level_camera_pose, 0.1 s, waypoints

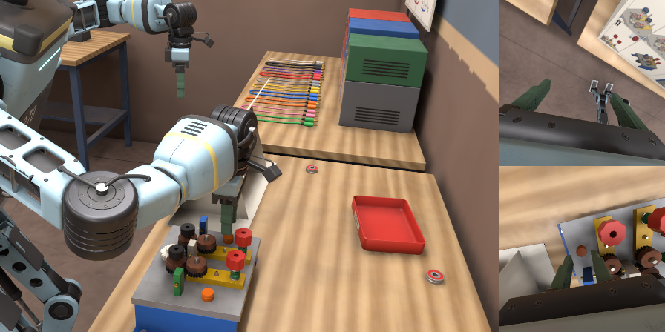R -11 538 819, 0 100 0, -17 0 -99, 34. L -179 446 1393, 0 100 0, 12 0 -99, 110. Base. Camera 654, 2 45 89, 100 -6 0
R497635455500600500483500401034 L455612598500600500512500401110 B500500500

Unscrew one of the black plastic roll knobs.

R496627454500600500475500403034 B500501500
